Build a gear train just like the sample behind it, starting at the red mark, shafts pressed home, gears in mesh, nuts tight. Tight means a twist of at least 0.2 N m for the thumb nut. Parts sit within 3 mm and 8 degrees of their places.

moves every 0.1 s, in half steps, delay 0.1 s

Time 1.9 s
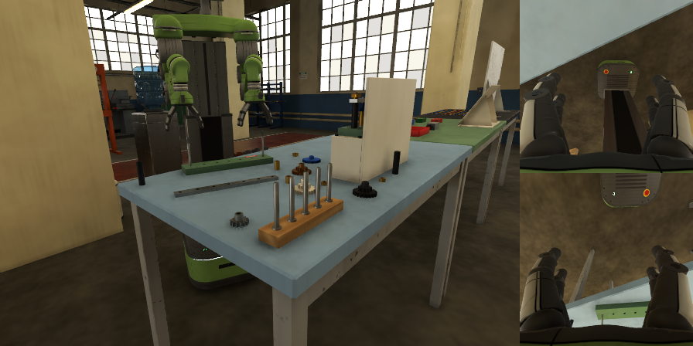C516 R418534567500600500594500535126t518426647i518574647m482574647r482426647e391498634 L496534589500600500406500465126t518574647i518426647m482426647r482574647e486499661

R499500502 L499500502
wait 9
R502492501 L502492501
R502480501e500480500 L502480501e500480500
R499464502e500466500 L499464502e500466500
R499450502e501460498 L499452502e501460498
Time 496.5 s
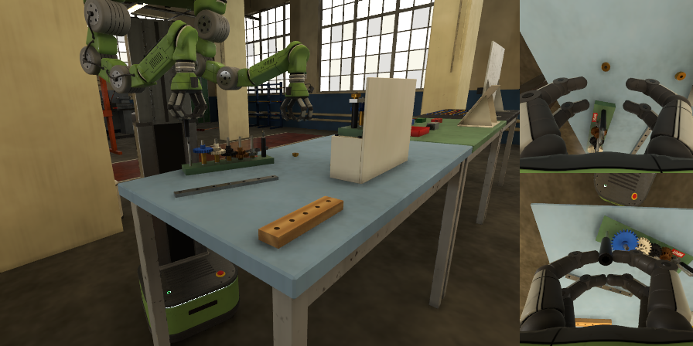C516 R444521487498600499566502575013t519485631i518514632m482507628r482493628e382486525 L538529541499600500557501418050t518533632i518467632m482468632r482533631e471485574

R497506500i501492496
R497508500
R497510500t500506497i501491496m500498499r500502499
R497514500t500507497i501490496m500497498r500503498
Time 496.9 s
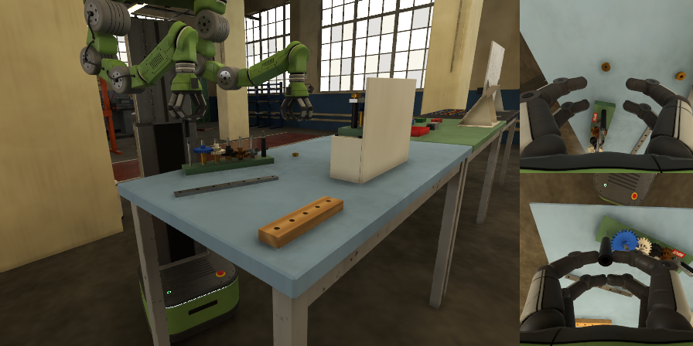C516 R444522487499600499566502575013t519485630i518514631m482507628r482493628e382486525 L538529541499600500557501418050t518533632i518467632m482468632r482533631e471485574

R497516500t500508497i501489496m500496498r500504498
R497510500i501489495
Rt500505498
Rt500497503i500506503m500505503r500495503
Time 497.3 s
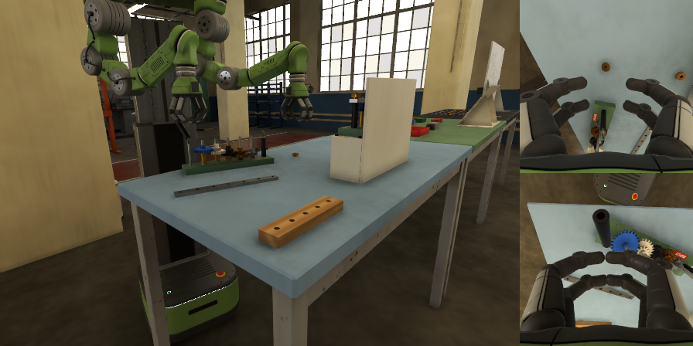C516 R444524487498600499566502575000t519492628i518505627m482506628r482494628e382488525 L538530541499600500557501418050t518533632i518467632m482468632r482533631e471485574

hold
hold
Rr500498501
hold
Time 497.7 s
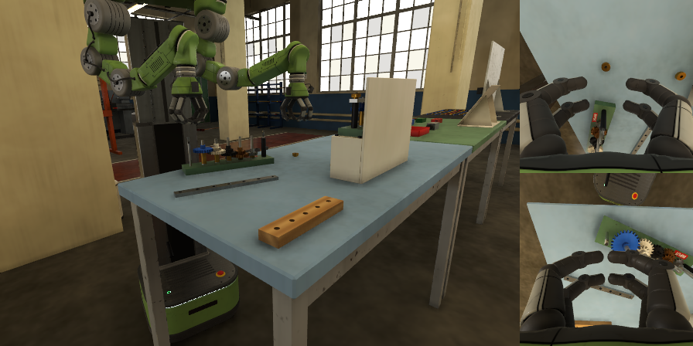C516 R444524487498600499566502575006t519489631i518511630m482510631r482489630e382488525 L538529541499600500557501418050t518533632i518467632m482468632r482533631e471485574

hold
hold
hold
hold
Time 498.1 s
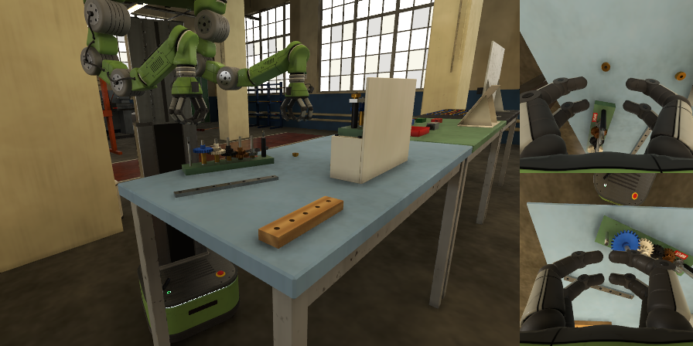C516 R444524487498600499566502575006t519489631i518511630m482511631r482489630e382488525 L538530541499600500557501418050t518533632i518467632m482468632r482533631e471485574

R490500507500496500500 L498498509
R482500514500490500500 L503500517500496500500
R472500522500484500500 L505498524500492500500
R462500524500478500500 L509498529501490498500
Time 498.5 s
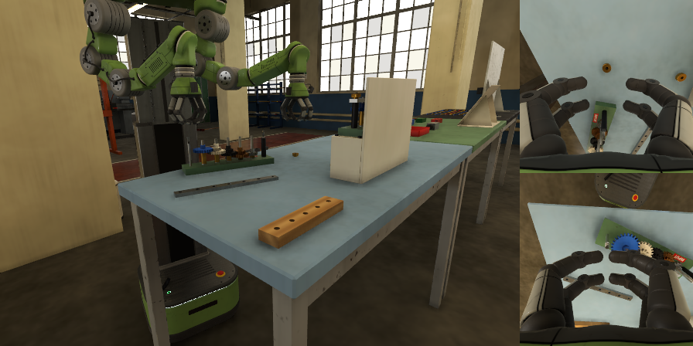C516 R442524489499600499563502578006t519489631i518511630m482511631r482489630e379488527 L539530543499600500559501419050t518533632i518467632m482468632r482533631e471485575

R452502532500472500500 L510498537501488498500
R447504538501468498500m500501500 L512498544500486500500
R444506543503466500500 L515498551500484500500
R441506543502464501500t500498500i500502500m500502500r500498500 L517498557500482500500
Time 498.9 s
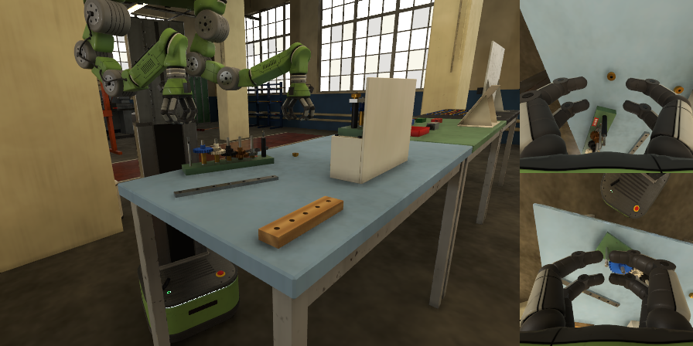C516 R432525496500600499545501590006t519489631i518511630m482511631r482489630e367489534 L542529552499600500566501425050t518533632i518467632m482468632r482533631e471485577

R441504543502462501500 L517498562500480500500
R441504546502462501500i500502500m500502500r500497500 L515498568501480498500
R442506545502464501500t500498500i500502500m500502500e439502529 L512500568501478498500
R442508545502464501500i500502500m500502500r500498500 L509500569501478498500
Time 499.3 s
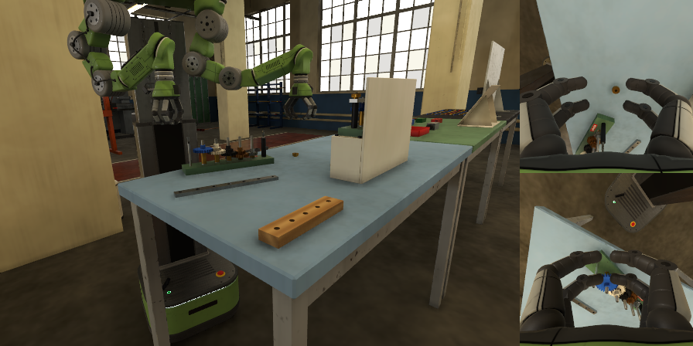C516 R419526506500600499518500598010t519487631i518513631m482513631r482487631e352488541 L546529565499600500576500435050t518533632i518467632m482468632r482533631e472485580

R446512543502464501500t500498500i500502500m500502500r500498500 L506498569501478498500
R450516541502464501500t500498500i500502500m500502500r500498500 L505498571500478500500
R457520538502464501500t500498500i500502500m500503500r500498500 L502500571502478501500
R464520536502464501500i500502500r500498500 L500500572503478500500
